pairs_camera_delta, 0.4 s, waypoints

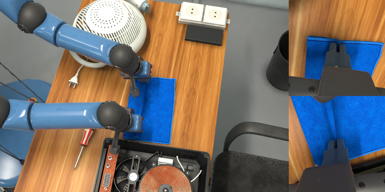R -24 108 1151, 31 25 92, 95 1 -32, 3. L 3 -62 1231, 31 24 92, 95 1 -32, 3. Camera 1108, -1 -43 -90

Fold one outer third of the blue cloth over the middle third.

R: position x=-35 y=-5 z=+9 rotation rx=+0.1 ry=+0.6 rz=+2.2 grip=-3 | L: position x=-29 y=-4 z=+8 rotation rx=+0.2 ry=+1.0 rz=+2.1 grip=-3
